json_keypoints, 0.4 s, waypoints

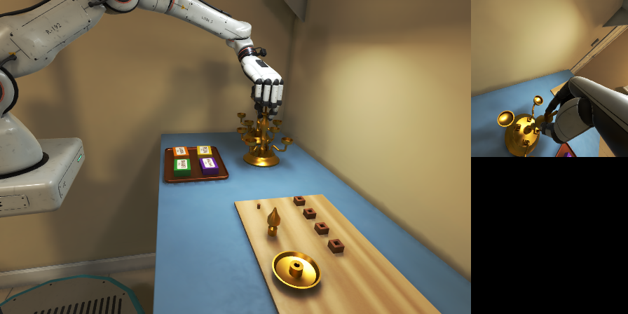R 771 151 175, 1 -6 -100, 38 -92 6, 10, tips 20 43 177, 23 86 177, 10 63 101, -14 58 89, -30 57 80. Base. Camera 393 -678 392, 29 87 -39, 95 -30 5
{"arm": {"points": [769.6, 157.2, 294.5, 765.2, 164.3, 173.9, 776.6, 136.7, 175.6], "thumb": [20.4, 43.3, 176.8], "index": [22.7, 86.1, 177.4], "middle": [9.6, 62.9, 101.1], "ring": [-14.0, 57.6, 89.2], "little": [-30.4, 57.4, 79.8]}, "base": [0.0, 0.0, 0.000]}

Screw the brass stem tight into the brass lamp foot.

{"arm": {"points": [770.0, 157.3, 294.4, 767.0, 160.1, 174.1, 774.8, 141.0, 175.2], "thumb": [3.8, 50.4, 176.4], "index": [38.9, 79.5, 177.6], "middle": [9.5, 62.8, 101.0], "ring": [-14.1, 57.6, 88.9], "little": [-30.0, 57.5, 79.8]}, "base": [0.0, 0.1, 0.000]}
